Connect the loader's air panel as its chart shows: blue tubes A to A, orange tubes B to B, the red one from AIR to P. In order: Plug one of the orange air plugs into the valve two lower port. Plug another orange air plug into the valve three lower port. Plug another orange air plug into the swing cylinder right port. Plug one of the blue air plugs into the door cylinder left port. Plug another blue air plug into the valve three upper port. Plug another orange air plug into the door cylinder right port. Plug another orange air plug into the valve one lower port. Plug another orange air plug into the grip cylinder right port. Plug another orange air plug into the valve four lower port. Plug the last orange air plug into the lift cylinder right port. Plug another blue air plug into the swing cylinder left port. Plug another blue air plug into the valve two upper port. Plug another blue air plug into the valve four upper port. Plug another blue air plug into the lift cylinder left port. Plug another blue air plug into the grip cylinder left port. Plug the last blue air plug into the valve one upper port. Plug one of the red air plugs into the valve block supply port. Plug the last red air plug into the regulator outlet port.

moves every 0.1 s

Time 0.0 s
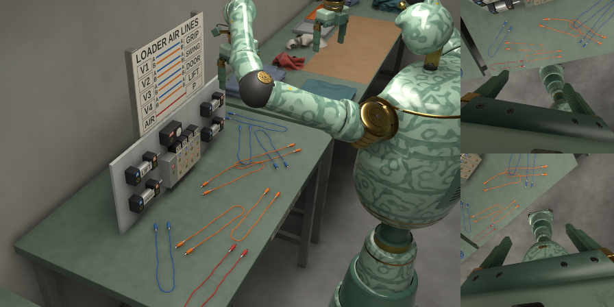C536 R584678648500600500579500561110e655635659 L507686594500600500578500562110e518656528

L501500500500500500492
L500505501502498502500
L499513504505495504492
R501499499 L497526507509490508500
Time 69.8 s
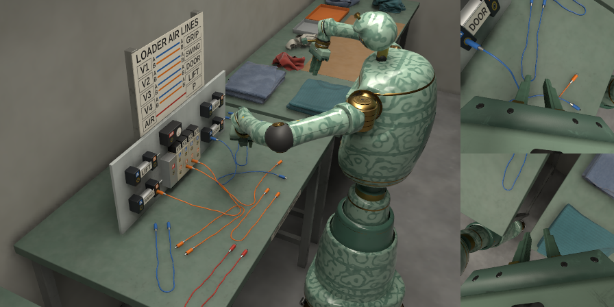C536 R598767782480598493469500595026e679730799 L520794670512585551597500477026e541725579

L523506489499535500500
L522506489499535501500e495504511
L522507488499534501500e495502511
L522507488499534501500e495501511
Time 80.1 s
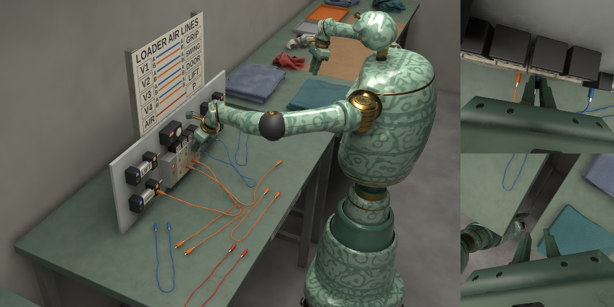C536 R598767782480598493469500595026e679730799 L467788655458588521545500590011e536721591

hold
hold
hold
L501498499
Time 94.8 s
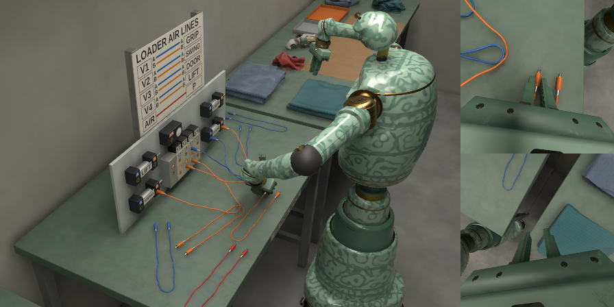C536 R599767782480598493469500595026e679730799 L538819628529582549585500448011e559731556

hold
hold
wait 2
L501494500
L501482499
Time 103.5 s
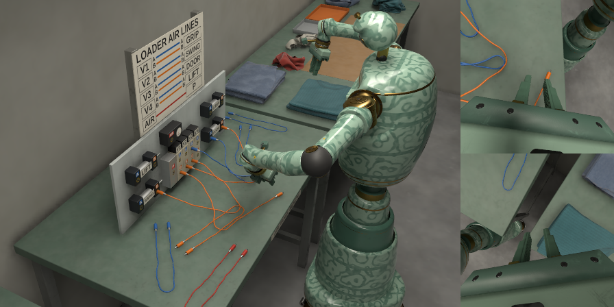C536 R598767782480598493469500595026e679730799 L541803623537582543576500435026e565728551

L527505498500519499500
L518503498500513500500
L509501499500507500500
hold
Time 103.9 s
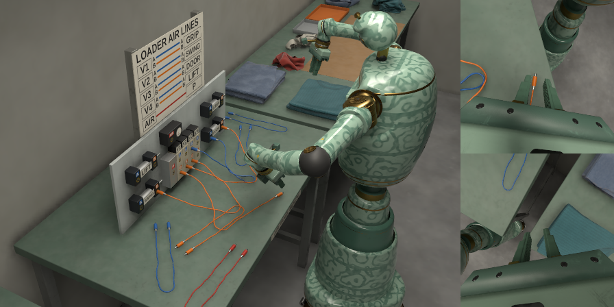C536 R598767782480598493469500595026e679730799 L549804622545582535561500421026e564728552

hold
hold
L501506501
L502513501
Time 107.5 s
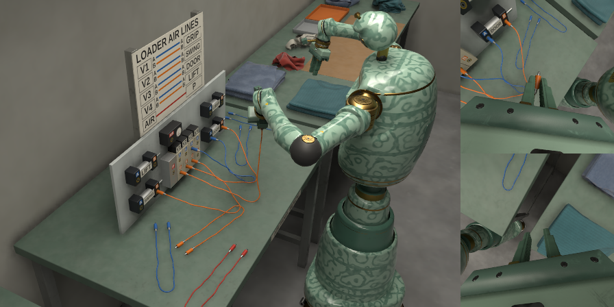C536 R598767782480598493469500595026e679730799 L531761657497582557600499506011e556722558

L476497544501465501500
L475493544501465501500
L475488543500464501500
L475484543500464501500
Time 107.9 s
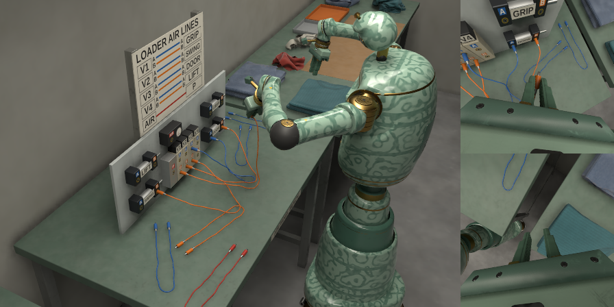C536 R598767782480598493469500595026e679730799 L520759675470582548584499554011e542718577

L473483544500465501500
L470485544500467501500
L468495539500474501500
L467504531500483501500
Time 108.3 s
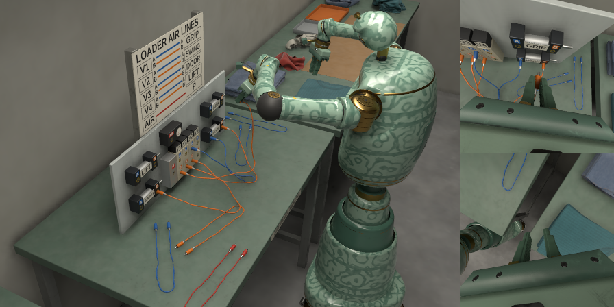C536 R598767782480598493469500595026e678730799 L508754693451582529552500586011e534710605

L474509520500491500500
L483509510
L491506504
L496502502501500501500
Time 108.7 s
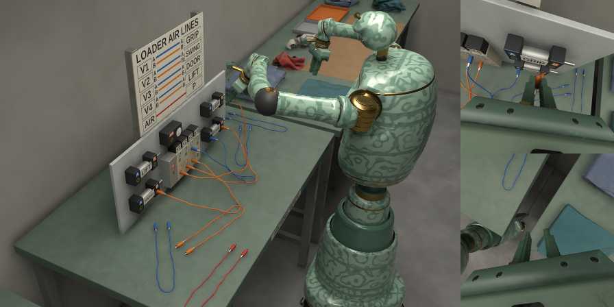C536 R598767782480598493469500595026e679730799 L500758699449582525544500590011e533712614

hold
hold
hold
hold
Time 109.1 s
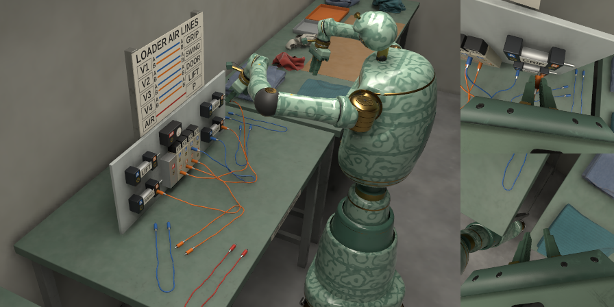C536 R598767782480598493469500595026e679730799 L499758700449582526545499590011e533712614

hold
hold
L501504503
L503509508
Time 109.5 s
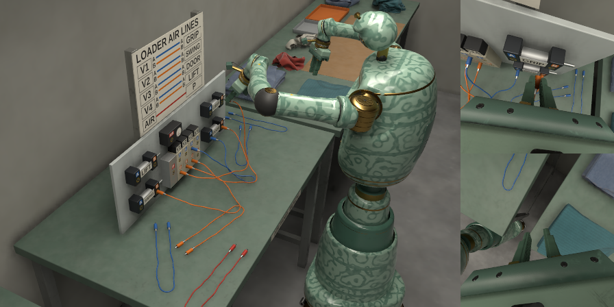C536 R598767782480598493469500595026e679730799 L499758700449582526545499590011e533713614

L504514513
L504516515
L503515514500501501500
L501513513
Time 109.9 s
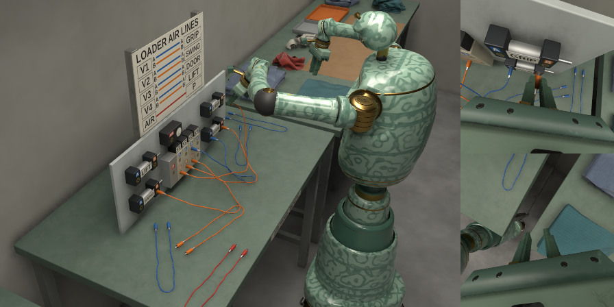C536 R598767782480598493469500595026e679730799 L501765706449582526545500589011e533716620

L498509510
L496505508501500500500
L495502505
L494500503
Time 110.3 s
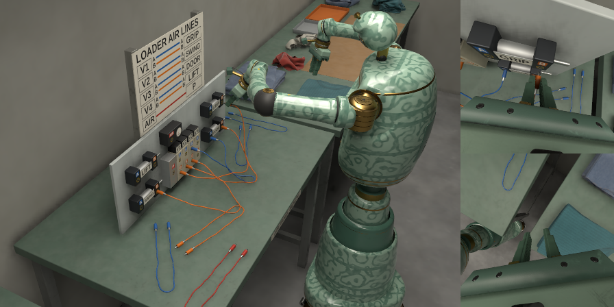C536 R598767782480598493469500595026e679730799 L499768710449582526545500589011e533718624

L493499503
L492499504
L491499505
L489500505
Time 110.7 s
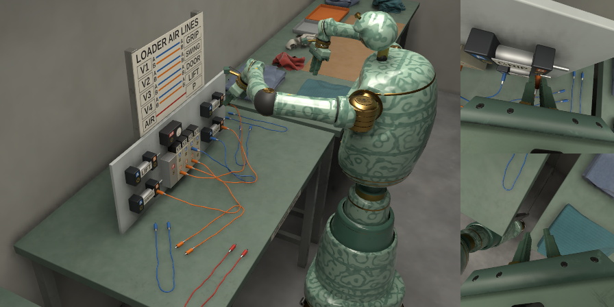C536 R599767782480598493469500595026e679730799 L496768711449582526545500589011e533719625

L490500505
L491500504
hold
hold
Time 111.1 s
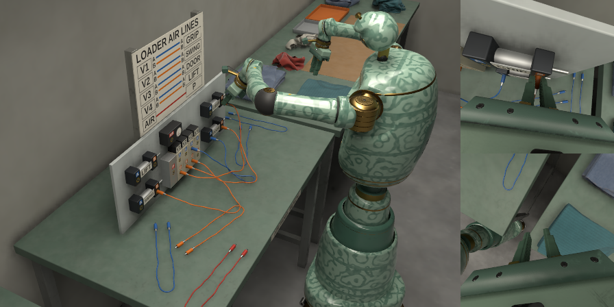C536 R599767782480598493469500595026e679730799 L495768712449582526545500589011e534719627

hold
hold
hold
hold
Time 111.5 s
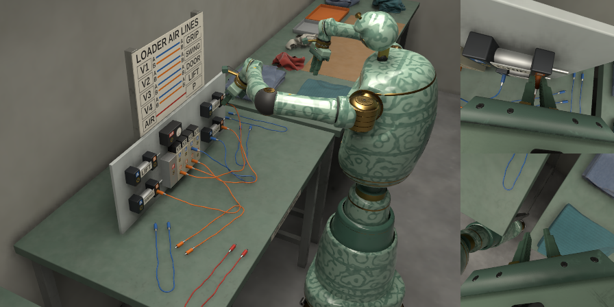C536 R599767782480598493469500595026e679730799 L495768712449582526545500589011e533719627

L498500501
L502500498e500495494
L503500498e500494495
Le500498498
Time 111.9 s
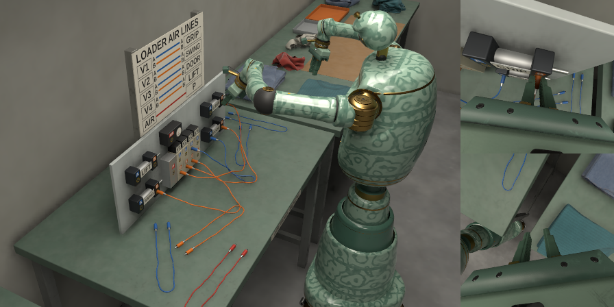C536 R598767782480598493469500595026e679730799 L495768712448581527545499589011e533718625

hold
hold
L503499499499500499511
hold
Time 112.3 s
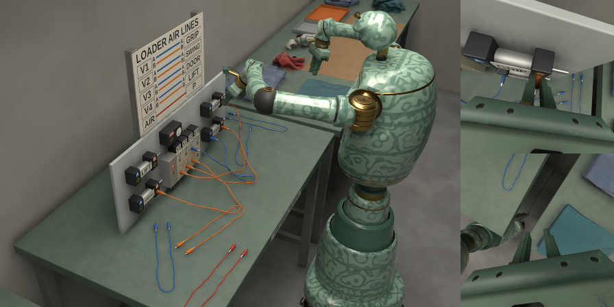C536 R598767782480598493469500595026e679730799 L495768712448581527545500589016e533718626

hold
hold
L501499499
L505493497
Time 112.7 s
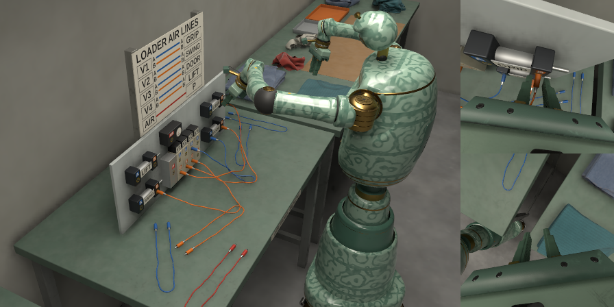C536 R598767782480598493469500595026e679730799 L496768711449582526545500589022e533717625

L512486492
L518480481500498500500
L519480468500495500500
L512491454500491500500
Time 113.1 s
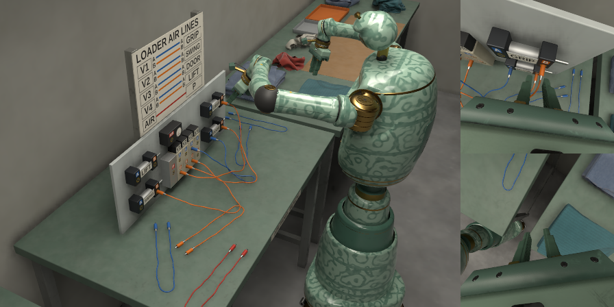C536 R598767782480598493469500595026e679730799 L502760704448581525542500591022e533712618

L503504443500488500504
L497513438499487499500
L494516438499486499500
L493518439499486500500
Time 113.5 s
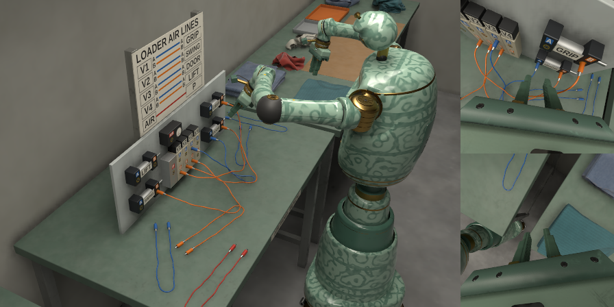C536 R598767782480598493469500595026e679730799 L502764679444581515526499597026e535713599

L492518439499486500500
L489518440499486499500
L485518441500485499500
L481519442499485500500
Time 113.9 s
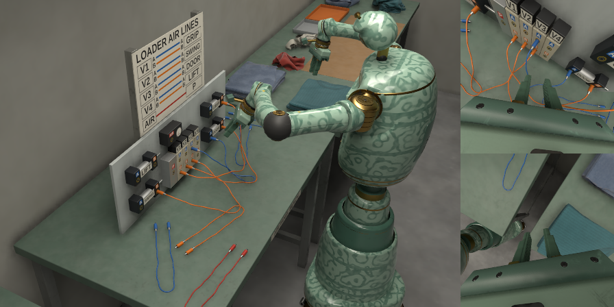C536 R598767782480598493469500595026e679730799 L497772654443582504505499600026e540717582

L478518444499485500500
L477518445500486500500e515506475
L476518445500486500500
L475517445499486500500
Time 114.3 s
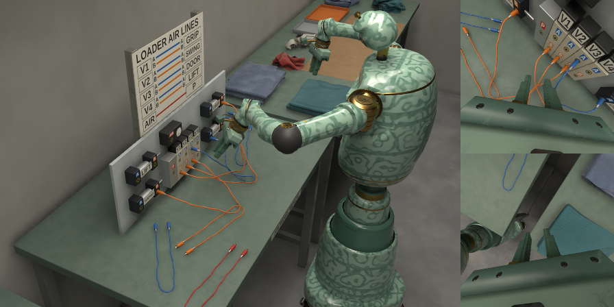C536 R598767782480598493469500595026e679730799 L487780630443582491484500599026e546721570

L476518446499486500500
L476517446500486500500
L477517445500485500500
L478517445500486501500
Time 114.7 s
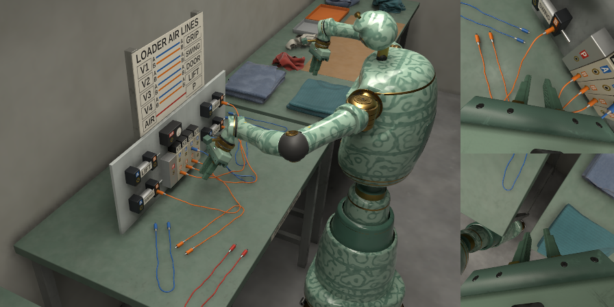C536 R598767782480598493469500595026e679730799 L476788607447582479463500593026e550724565

L480517445500486501500
L481517444500486500500
L482517444500486500500e499502501
L483517444499486500500
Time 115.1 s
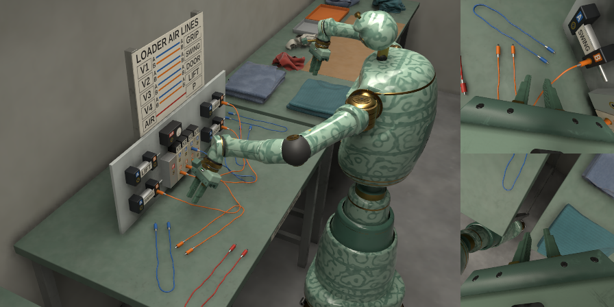C536 R598767782480598493469500595026e679730799 L468796583453582469445500583026e551726564

L484516446499487501500
L486516450500488501500
L487514455500489501500
L490510467500492500500
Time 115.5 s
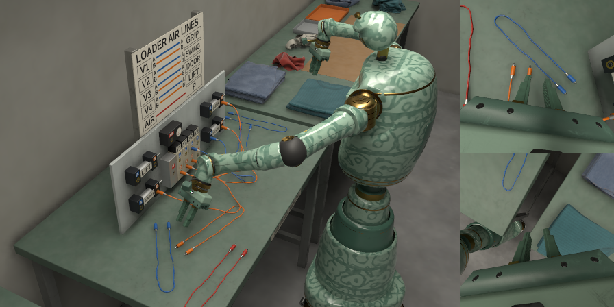C536 R598767782480598493469500595026e679730799 L461802561459582460430500572026e549730567

L493506480500495500500
L497502491
L499500498
hold
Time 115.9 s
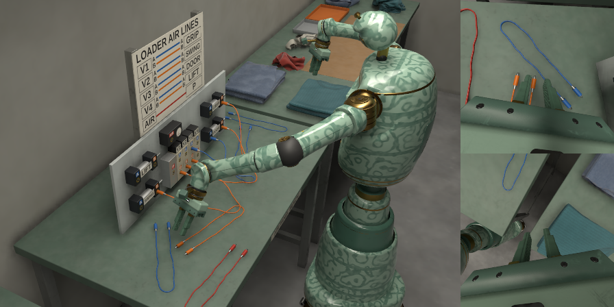C536 R598767782480598493469500595026e679730799 L459804555461582458427500569026e547731570

hold
hold
L500500500500499500500
L501503500
L502508500500499500500
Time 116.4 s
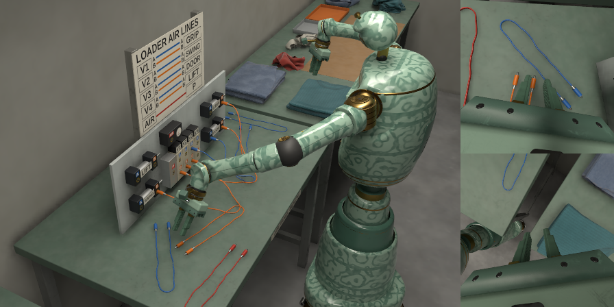C536 R598767782480598493469500595026e679730799 L459805555461582458427500568026e547732570

L502516500500499500500
L502524500500498500500
L502525501
L502522500
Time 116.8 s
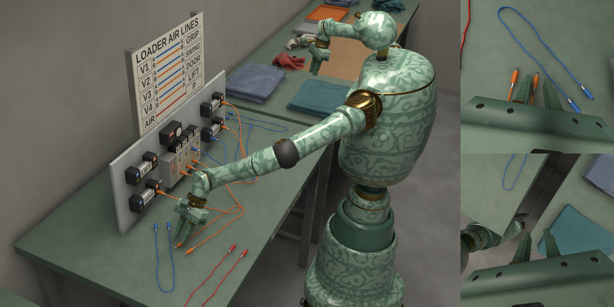C536 R598767782480598493469500595026e679730799 L460815555462582457425500567026e545736574

L501516500
L501511500
L501506500
hold
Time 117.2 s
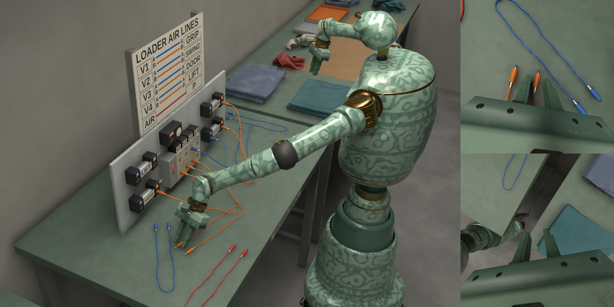C536 R599767782480598493469500595026e679730799 L460818555462582457425500567026e545739576

hold
L500503500501500500492
hold
L500503500501500500492
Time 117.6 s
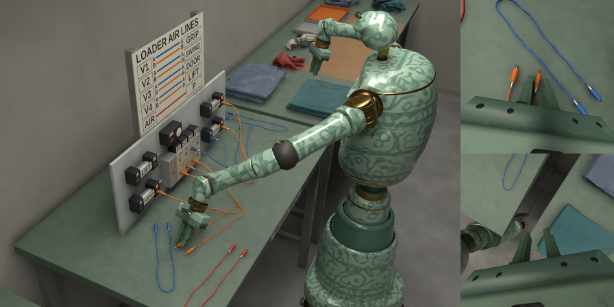C536 R599767782480598493469500595026e679730799 L461818555462582457425500566017e545739576

L499503500500500499492
L499503501
L499503501501500500495e498498502
hold
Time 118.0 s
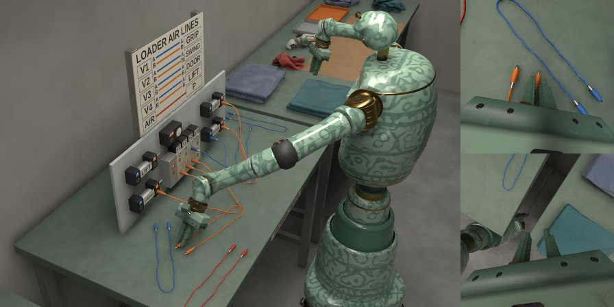C536 R599767782480598493469500595026e679730799 L461818555462582457425500566010e545739576

L499503501501500500496
hold
hold
L502494505
L505484509
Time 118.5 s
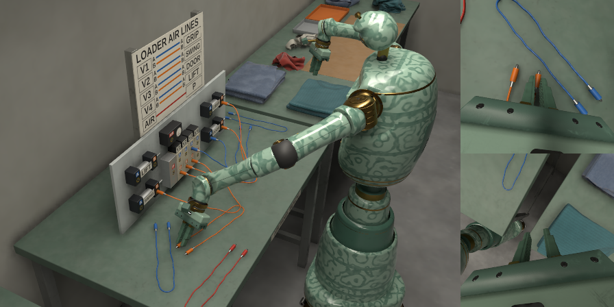C536 R598767782480598493469500595026e679730799 L461817556462582457425500566010e545738575

L507466509500501500500
L507452511500503500500
L507443515500505500500
L506440519499507500500
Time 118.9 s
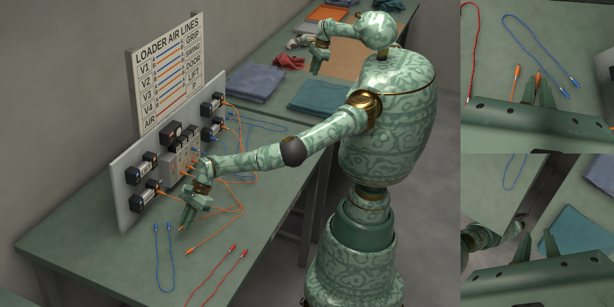C536 R598767782480598493469500595026e679730799 L464800561460582459428499569010e550728565

L505440522499508499500
L506440523500509499500
L507442526500510500500
L509446531500512500500
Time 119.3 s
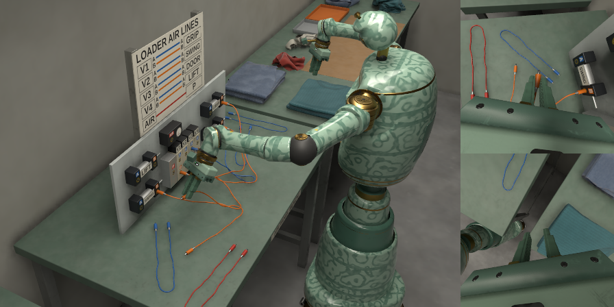C536 R598767782480598493469500595026e679730799 L466775571455582465438499578010e556722559

L512457542500516500500e504489496
L515470552499520499500e502490497
L517484559499523499500
L518495562500525500500
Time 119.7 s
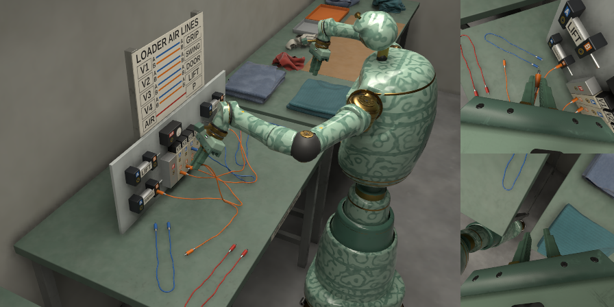C536 R599767782480598493469500595026e679730799 L472761592447582478462500592010e557719558

L519500564501525500500
L520502564501525499500
L519507565500525499500
L517514564500525500500
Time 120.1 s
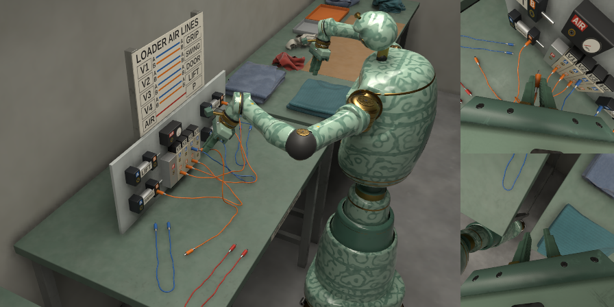C536 R598767782480598493469500595026e679730799 L480763619443582498497500600010e553719561

L515523561501524500500e485501517
L514529558501523499500
L512533557501521500500
L507535554501520500500
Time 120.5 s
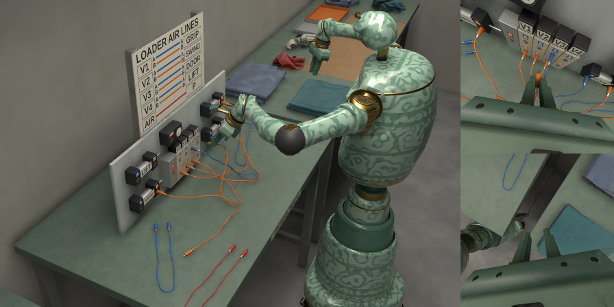C536 R598767782480598493469500595026e679730799 L486774644445582516529500596010e546721570

L495534546501516500500
L485530536501510500500
L483522523500505500500
L486513512
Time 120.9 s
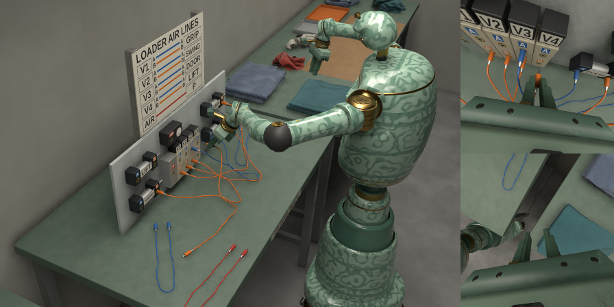C536 R598767782480598493469500595026e679730799 L481787659449582525544500590010e540726582

L492506505
L497502502
L499500500
hold
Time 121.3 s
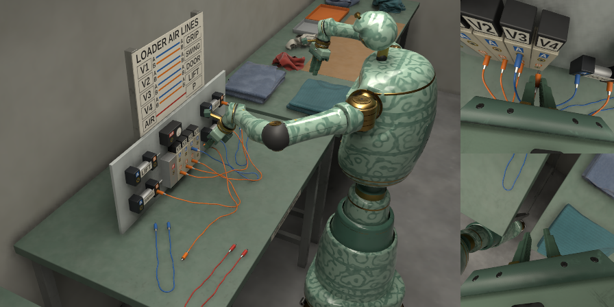C536 R598767782480598493469500595026e679730799 L479788661449582525545500590010e539727584

hold
hold
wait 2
L499506500e499499502
L498513501
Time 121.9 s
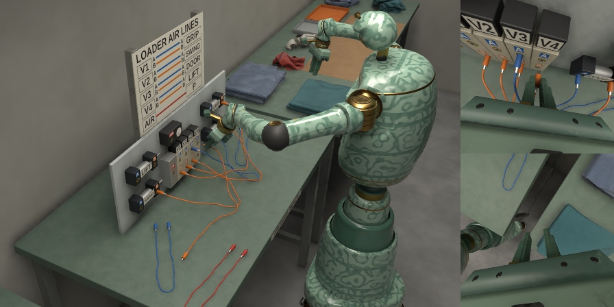C536 R598767782480598493469500595026e679730799 L479789661449582525545500590010e538727585

L498518501
L499522501501500501500
L499522501
L498519501
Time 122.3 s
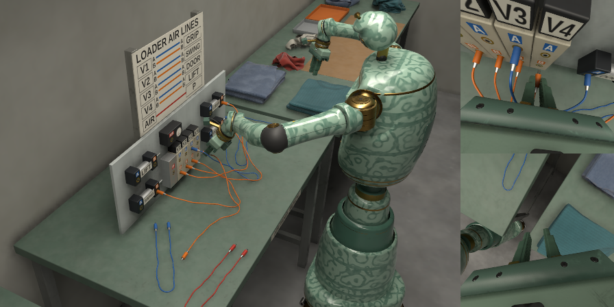C536 R598767782480598493469500595026e679730799 L478798661448582526544500590010e538731587

L496512501
L495507502
L495502503
L494500503
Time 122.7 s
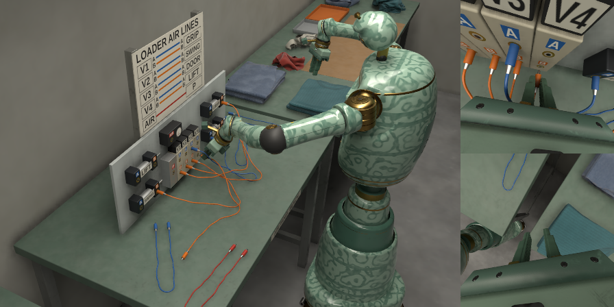C536 R598767782480598493469500595026e679730799 L476802662448582526544500590010e537733589

L493499504
L492499504
L491499504
L489500505
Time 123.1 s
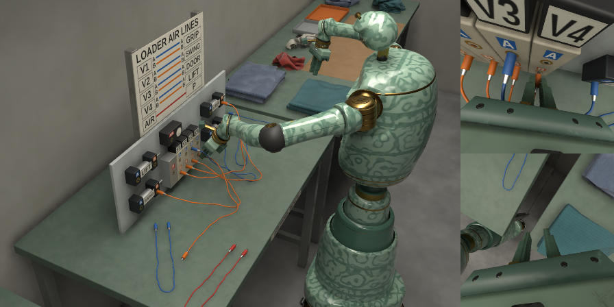C536 R599767782480598493469500595026e679730799 L474802664449582526545500589010e537733592

L489500505
L490500504
hold
hold
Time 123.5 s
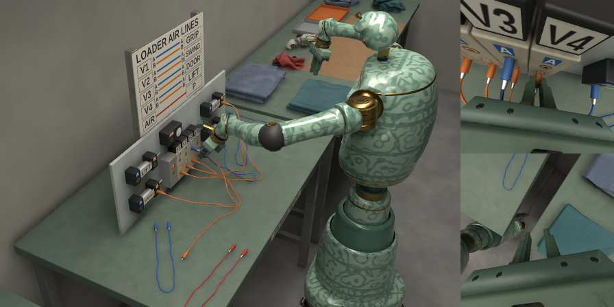C536 R599767782480598493469500595026e679730799 L472802664450583526545500589010e536733593

hold
hold
L497499501
L502499499
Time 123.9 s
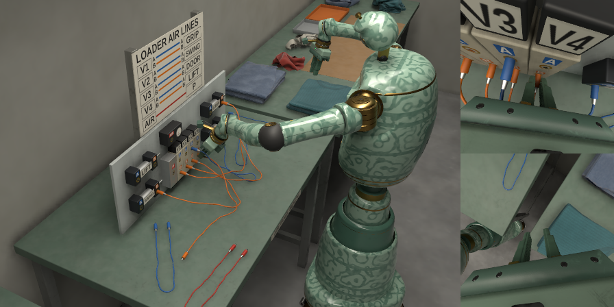C536 R599767782480598493469500595026e679730799 L472802664449582526545500589010e536733593

L503499499
hold
hold
hold
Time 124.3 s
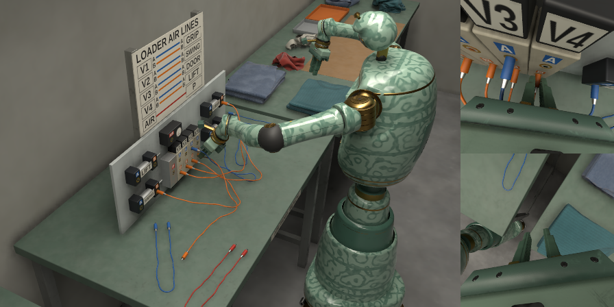C536 R598767782480598493469500595026e679730799 L472802664448581526544500590010e536733592

L502499500500501500512
hold
hold
L501499499
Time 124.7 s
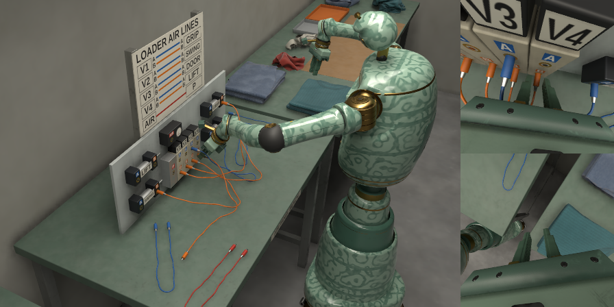C536 R598767782480598493469500595026e679730799 L473802664448581526545500589022e537733592

L501499499
L506493497
L512485494e503490488
L519474490e506484480
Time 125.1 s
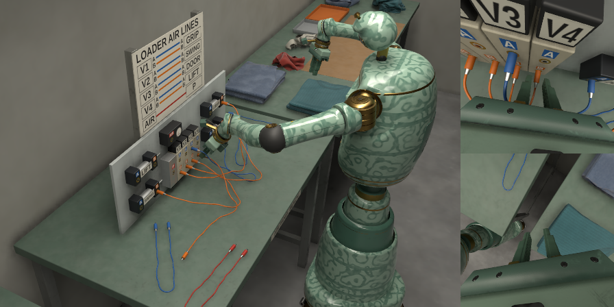C536 R598767782480598493469500595026e679730799 L475799663448581526545500589022e537731589

L524466485500499499500e509482475
L524462477499493499500e511481473
L520465468499485498504
L515480457499476497500
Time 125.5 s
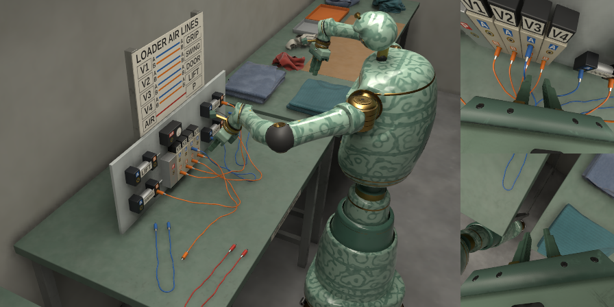C536 R598767782480598493469500595026e679730799 L485785653446582521535500594026e542724577

L511494449499470497500
L509503445499467497500
L509506444500466497500
L509508444500466496500
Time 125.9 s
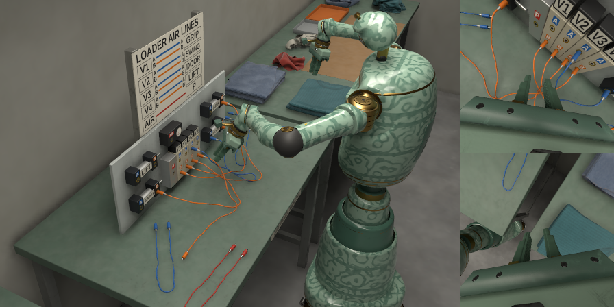C536 R598767782480598493469500595026e679730799 L489784631446584496490499600026e547723569

L510510443500465496500
L510510443500465497500
L509510443501466497500
L509509443501466497500
